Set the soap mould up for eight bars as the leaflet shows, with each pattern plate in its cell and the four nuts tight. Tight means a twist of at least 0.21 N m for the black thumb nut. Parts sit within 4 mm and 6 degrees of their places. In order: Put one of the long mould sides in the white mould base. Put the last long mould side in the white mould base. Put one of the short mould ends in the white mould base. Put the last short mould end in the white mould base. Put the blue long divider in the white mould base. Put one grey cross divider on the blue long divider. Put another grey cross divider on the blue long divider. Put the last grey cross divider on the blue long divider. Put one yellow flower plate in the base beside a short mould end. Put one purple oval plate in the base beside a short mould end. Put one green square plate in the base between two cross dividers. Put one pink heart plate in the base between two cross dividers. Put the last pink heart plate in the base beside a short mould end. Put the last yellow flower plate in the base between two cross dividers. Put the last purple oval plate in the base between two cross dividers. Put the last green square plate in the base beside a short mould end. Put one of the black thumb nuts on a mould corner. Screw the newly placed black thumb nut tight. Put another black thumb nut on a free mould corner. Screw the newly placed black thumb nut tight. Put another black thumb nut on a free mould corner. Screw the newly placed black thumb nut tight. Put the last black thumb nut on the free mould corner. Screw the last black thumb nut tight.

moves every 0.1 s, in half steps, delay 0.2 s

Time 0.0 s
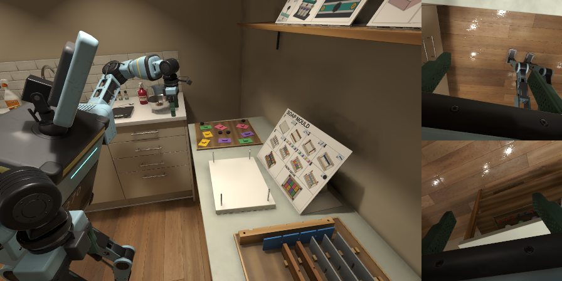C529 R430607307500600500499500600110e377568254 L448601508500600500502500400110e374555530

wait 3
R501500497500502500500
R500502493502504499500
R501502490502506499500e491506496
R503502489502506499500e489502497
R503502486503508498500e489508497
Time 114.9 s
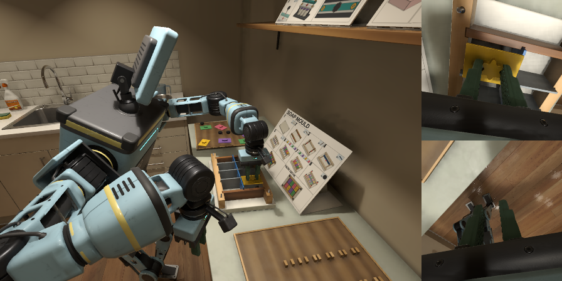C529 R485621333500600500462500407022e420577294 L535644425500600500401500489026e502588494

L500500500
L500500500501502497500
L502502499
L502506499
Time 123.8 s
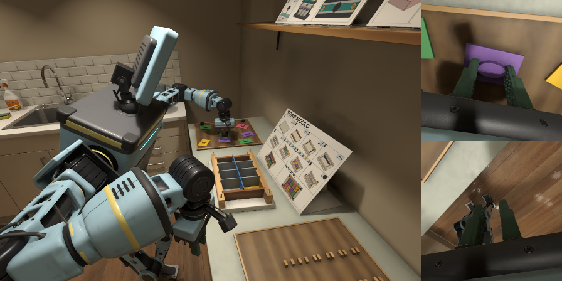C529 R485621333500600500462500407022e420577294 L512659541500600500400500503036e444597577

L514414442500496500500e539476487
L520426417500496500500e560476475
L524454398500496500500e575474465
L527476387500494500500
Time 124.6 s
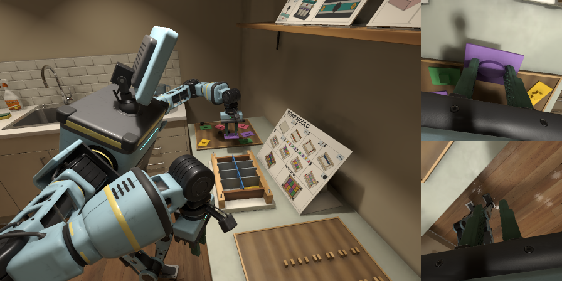C529 R485621333500600500462500407022e420577294 L522640501500600501400500496036e471589562

L528498382499494498500e572480415
L526500390499494498500
L521504405500494500500
L517512428
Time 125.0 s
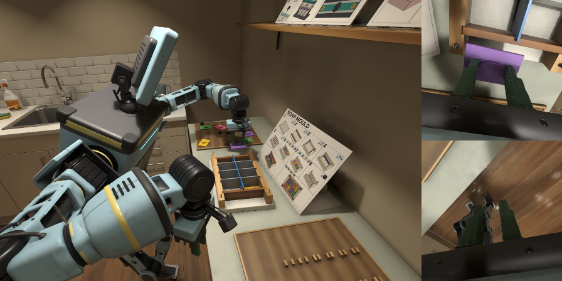C529 R485621333500600500462500407022e420577294 L528640476500600501400500491036e487586544

L509524461
L503524486
L501512497
hold
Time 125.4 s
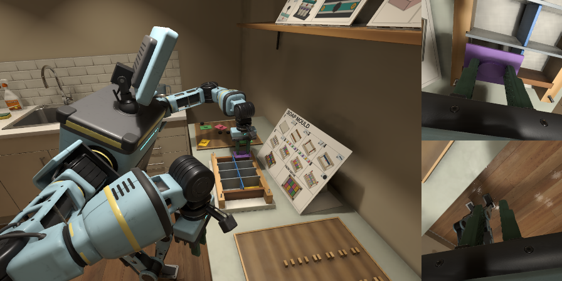C529 R485621333500600500462500407022e420577294 L530644469500600501400500490036e493588535

hold
L500500500
L500502500
L500506500
L500508500
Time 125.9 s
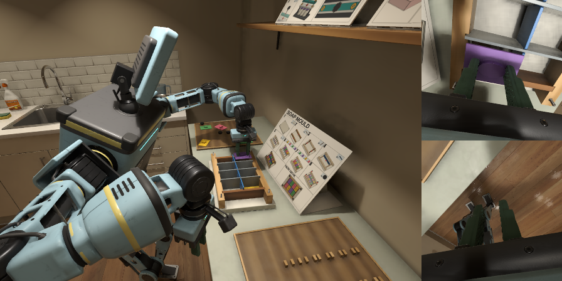C529 R485621333500600500462500407022e420577294 L530644468500600501400500490036e493588535

L500506500
L500508500
L500510500
L500510500
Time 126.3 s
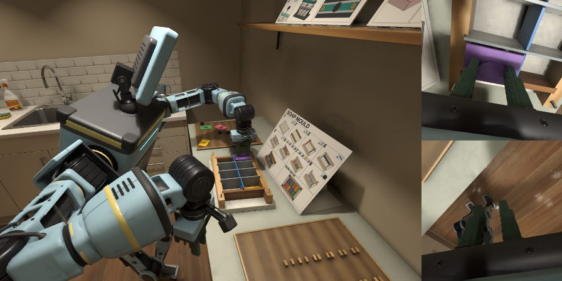C529 R485621333500600500462500407022e420577294 L530646468500600501400500490036e493589535

L500510500
L500510500
L500510500
L500510500
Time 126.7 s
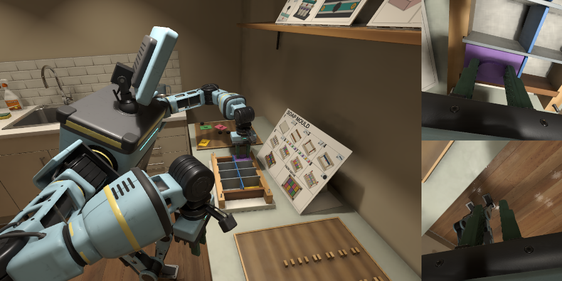C529 R485621333500600500462500407022e420577294 L530648468500600501400500490036e493590535

L500510500
L500510500
L500512500
L500512500
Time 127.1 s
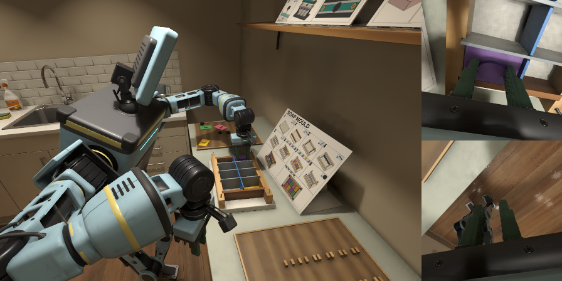C529 R485621333500600500462500407022e420577294 L530650468500600501400500490036e493591535

L500510500
L500510500
L500510500e500500500
L500510500e500500500
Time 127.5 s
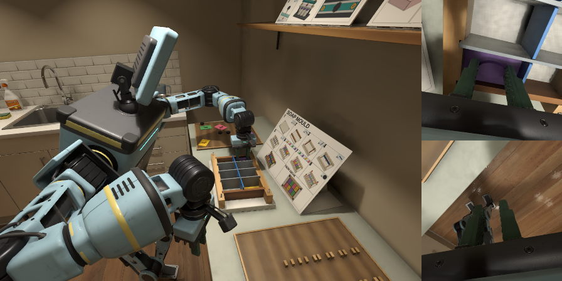C529 R485621333500600500462500407022e420577294 L530653468500600501400500490036e493592535

L500510500e500502500
L500510500e500502500
L500510500
L500510500
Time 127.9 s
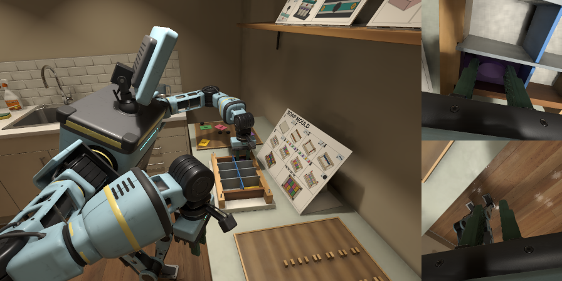C529 R485621333500600500462500407022e420577294 L530655468500600501400500490036e493592535

L500512500
L500510500
L499510498
L499510498
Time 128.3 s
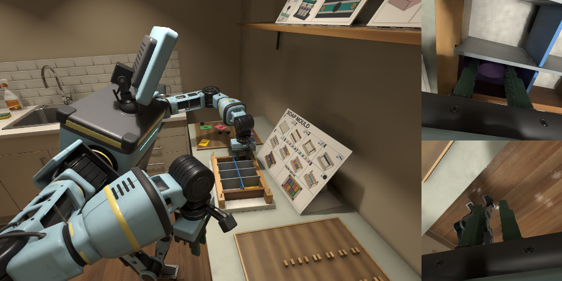C529 R485621333500600500462500407022e420577294 L530657468500600501400500490036e493594535

L500512500
L500510500
L500510500
hold
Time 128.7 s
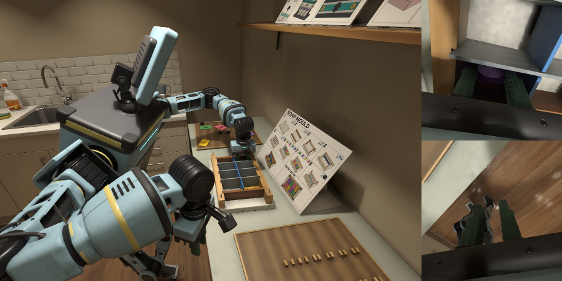C529 R485621333500600500462500407022e420577294 L530660468500600501400500490036e493595534

L500500500
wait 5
L500500500500500500515
L500500500500500500509
hold
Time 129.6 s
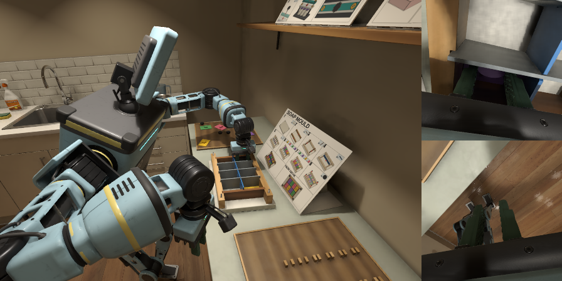C529 R485621333500600500462500407022e420577294 L530660468500600501400500490037e493595534

hold
hold
hold
L500496500
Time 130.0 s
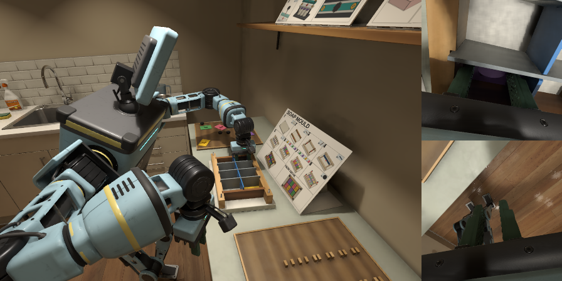C529 R485621333500600500462500407022e420577294 L530660468500600501400500490045e493595534

L500480500
L501460502
L499432503
L499406506
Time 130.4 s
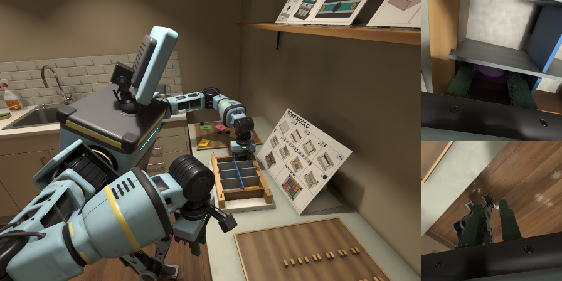C529 R485621333500600500462500407022e420577294 L530657468500600501400500490045e493593535

L488416533
L471454574e458476566
L462486601500498500500
L458498611
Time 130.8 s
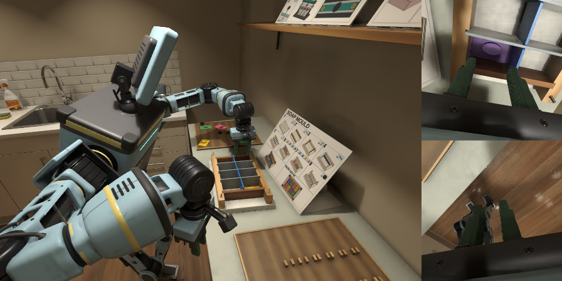C529 R485621333500600500462500407022e420577294 L528640473500600501400500490045e488586542

L456504612500498500500
L457504609
L457504609500498500500
L458504611500496500500
